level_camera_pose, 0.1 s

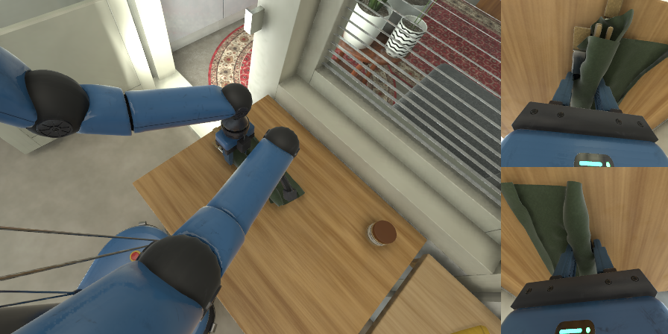R 90 660 276, -6 100 5, -75 -1 -66, 35. L 18 658 357, 5 100 -6, 75 0 66, 41. Base. Camera 679, 9 90 43, 100 -9 0
R523665319494600505425499434035 L505665339505600494575500566041 B500500500

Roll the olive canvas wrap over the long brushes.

R523665319494600505424499435050 L504665339504600494575500566043
